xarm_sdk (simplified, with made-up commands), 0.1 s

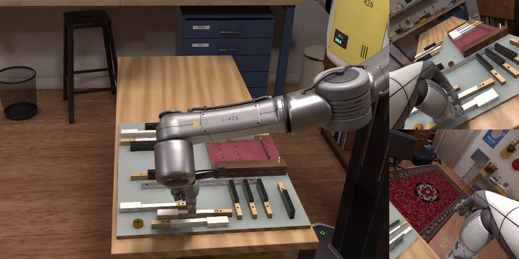R 595 -318 503, 0 0 -100, 100 0 0, 104, tips 9 -10 133, 25 112 135, 7 113 135, -11 113 131. L 687 223 65, -17 4 -99, 26 97 0, 5, tips 16 -35 135, 17 -66 136, 7 -47 80, -11 -43 71. Camera 1038 1061 810, -33 -79 -51, -93 37 3
right.set_servo_cartesian([594.8, -317.5, 502.7, -179.9, -0.1, 90.0])
right.set_gripper_position(850)
right.move_thumb(8.8, -9.9, 133.1)
right.move_index(24.9, 112.2, 134.9)
right.move_middle(6.5, 112.7, 135.3)
right.move_ring(-11.4, 113.1, 131.3)
left.set_servo_cartesian([686.7, 223.1, 65.1, -179.8, -9.8, 165.0])
left.set_gripper_position(42)
left.move_thumb(15.9, -34.9, 134.8)
left.move_index(17.0, -65.6, 135.6)
left.move_middle(7.1, -46.8, 79.6)
left.move_ring(-10.7, -43.2, 71.3)

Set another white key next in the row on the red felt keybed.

right.set_servo_cartesian([594.9, -317.7, 502.6, -179.9, 0.0, 90.0])
left.set_servo_cartesian([687.0, 222.9, 62.0, -179.8, -9.8, 165.0])
left.set_gripper_position(37)
left.move_thumb(16.2, -34.9, 134.8)
left.move_index(17.3, -65.0, 135.0)
left.move_middle(7.0, -46.9, 79.6)
left.move_ring(-10.7, -43.5, 70.6)
